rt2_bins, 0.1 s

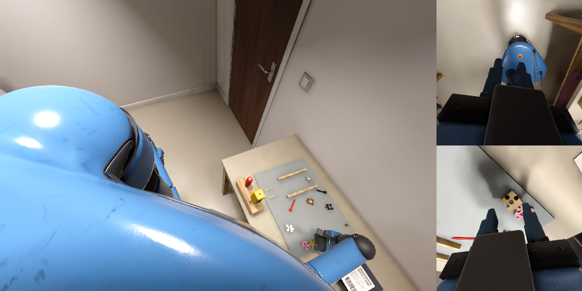R 332 -378 61, -2 14 -99, -97 -22 -1, 44. L 219 471 205, 0 0 -100, 64 -77 0, 26. Base. Camera 88 35 948, 45 27 -85, 52 -86 0

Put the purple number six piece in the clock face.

0 128 127 127 130 128 143 135 128 128 128 128 128 128 185 128 128 128
